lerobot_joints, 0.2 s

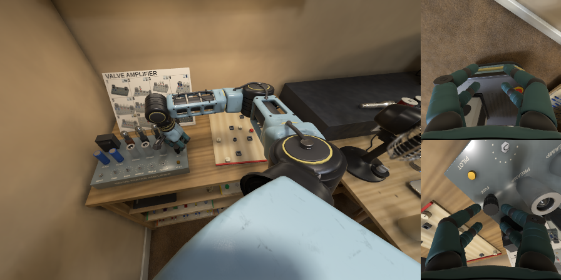R joints 73 51 -79 109 70 -98 38, 463 -240 923, 6 -20 -98, 96 29 0, 32, tips 19 -24 131, 19 24 131, -19 24 131, -19 -24 131. L joints -1 30 -87 42 -152 13 50, 51 316 418, -10 0 -99, 98 -17 -10, 40, tips 19 28 131, 19 -28 131, -19 -28 131, -19 27 131. Torso joints 703. Base. Head -47 50. Camera 104 -56 1398, 44 -47 -77, -73 -68 0
{"right_j1.pos": 73.0, "right_j2.pos": 51.4, "right_j3.pos": -79.1, "right_j4.pos": 108.8, "right_j5.pos": 69.6, "right_j6.pos": -98.5, "right_j7.pos": 38.5, "right_grip.pos": 29, "right_thumb_x.pos": 19.1, "right_thumb_y.pos": -24.0, "right_thumb_z.pos": 131.4, "right_index_x.pos": 18.6, "right_index_y.pos": 24.5, "right_index_z.pos": 131.2, "right_middle_x.pos": -18.6, "right_middle_y.pos": 23.8, "right_middle_z.pos": 130.9, "right_ring_x.pos": -18.6, "right_ring_y.pos": -23.8, "right_ring_z.pos": 131.0, "left_j1.pos": -0.9, "left_j2.pos": 30.2, "left_j3.pos": -87.1, "left_j4.pos": 41.9, "left_j5.pos": -152.0, "left_j6.pos": 13.5, "left_j7.pos": 50.1, "left_grip.pos": 36, "left_thumb_x.pos": 18.6, "left_thumb_y.pos": 28.1, "left_thumb_z.pos": 131.3, "left_index_x.pos": 18.6, "left_index_y.pos": -28.3, "left_index_z.pos": 131.3, "left_middle_x.pos": -18.6, "left_middle_y.pos": -27.6, "left_middle_z.pos": 131.4, "left_ring_x.pos": -18.6, "left_ring_y.pos": 27.5, "left_ring_z.pos": 131.4, "t1.pos": 702.6, "forward.pos": 0.0, "left.pos": 0.0, "turn_left.pos": 0.0, "pan.pos": -47.1, "tilt.pos": 50.1}

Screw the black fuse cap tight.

{"right_j1.pos": 72.9, "right_j2.pos": 51.4, "right_j3.pos": -79.1, "right_j4.pos": 108.8, "right_j5.pos": 69.6, "right_j6.pos": -98.5, "right_j7.pos": 39.0, "right_grip.pos": 19, "right_thumb_x.pos": 19.1, "right_thumb_y.pos": -18.0, "right_thumb_z.pos": 131.4, "right_index_x.pos": 18.6, "right_index_y.pos": 19.5, "right_index_z.pos": 131.2, "right_middle_x.pos": -18.6, "right_middle_y.pos": 18.8, "right_middle_z.pos": 130.9, "right_ring_x.pos": -18.6, "right_ring_y.pos": -18.8, "right_ring_z.pos": 131.0, "left_j1.pos": -0.9, "left_j2.pos": 30.2, "left_j3.pos": -87.1, "left_j4.pos": 41.9, "left_j5.pos": -152.0, "left_j6.pos": 13.5, "left_j7.pos": 50.1, "left_grip.pos": 36, "left_thumb_x.pos": 18.6, "left_thumb_y.pos": 28.2, "left_thumb_z.pos": 131.3, "left_index_x.pos": 18.6, "left_index_y.pos": -27.9, "left_index_z.pos": 131.6, "left_middle_x.pos": -18.6, "left_middle_y.pos": -28.1, "left_middle_z.pos": 131.6, "left_ring_x.pos": -18.6, "left_ring_y.pos": 28.0, "left_ring_z.pos": 131.7, "t1.pos": 702.6, "forward.pos": -0.2, "left.pos": -0.1, "turn_left.pos": 0.0, "pan.pos": -47.1, "tilt.pos": 50.1}
